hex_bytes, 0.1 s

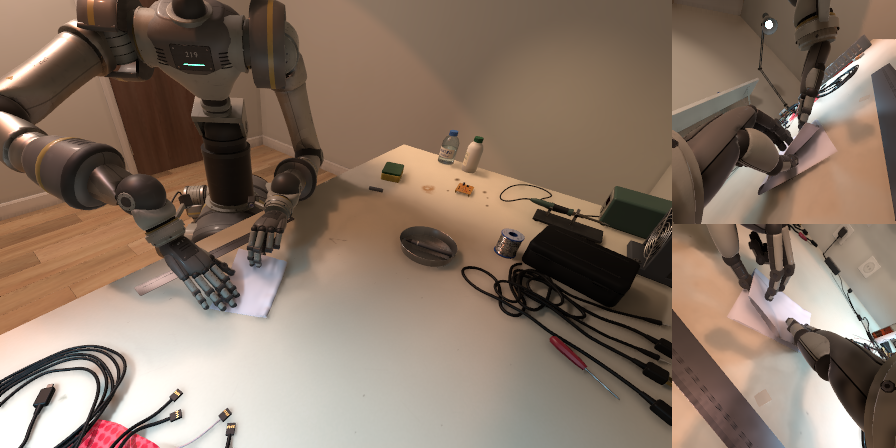R -233 465 441, -7 100 4, 88 8 -46, 25, tips 46 87 62, 22 120 82, 4 130 84, -15 123 80, -34 103 71. L -131 436 491, -8 79 -61, 11 62 78, 11, tips 13 -27 105, 20 -48 105, 5 -52 105, -8 -34 56, -18 -33 50. Camera 1202, 4 56 83, 100 -7 0

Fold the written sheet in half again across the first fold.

8048187E0800800800DF8800800800800800800800800800800800800800800800800800800800800800F938007ED8008018107FE800812800800800800800800800
